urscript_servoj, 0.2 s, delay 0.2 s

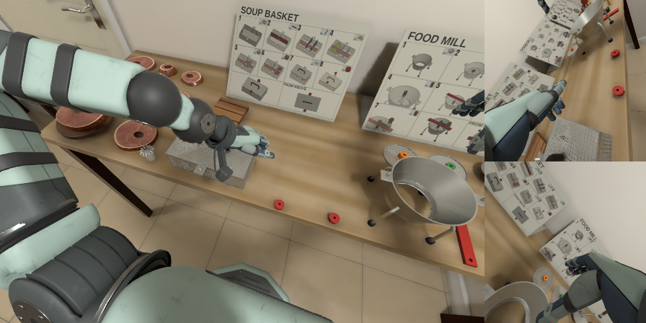R joints 170 35 23 107 44 -23 -30, 501 -287 258, 0 0 -100, 100 0 0, 81, tips 13 -10 103, 18 89 104, 3 89 105, -11 90 102. L joints 145 44 57 141 46 2 -30, 384 104 130, 0 0 -100, -80 60 0, 0, tips 54 -80 67, 20 -67 88, 4 -70 93, -11 -66 89. Torso joints 678. Base. Head 19 56. Camera 120 23 539, 52 18 -83, 33 -95 0
servoj([2.9706, 0.6182, 0.3935, 1.8629, 0.7754, -0.3937, -0.5286]) # right
rq_move(0) # right
set_thumb([0.013, -0.010, 0.103]) # right
set_index([0.018, 0.089, 0.104]) # right
set_middle([0.003, 0.089, 0.105]) # right
set_ring([-0.011, 0.090, 0.102]) # right
servoj([2.5343, 0.7764, 0.9923, 2.4602, 0.8049, 0.0322, -0.5240]) # left
rq_move(255) # left
set_thumb([0.054, -0.080, 0.067]) # left
set_index([0.020, -0.067, 0.088]) # left
set_middle([0.004, -0.070, 0.093]) # left
set_ring([-0.011, -0.066, 0.089]) # left
set_torso([0.678])
set_base([0.000, 0.000, 0.0000])
set_head([0.3319, 0.9851])

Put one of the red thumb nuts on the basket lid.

servoj([2.9709, 0.6194, 0.3933, 1.8651, 0.7752, -0.3920, -0.5279]) # right
servoj([2.3804, 0.6280, 1.1018, 2.3809, 0.6230, -0.0404, -0.7985]) # left
set_thumb([0.055, -0.080, 0.067]) # left
set_middle([0.004, -0.070, 0.094]) # left
set_base([0.000, 0.000, 0.0001])
set_head([0.3333, 0.9855])
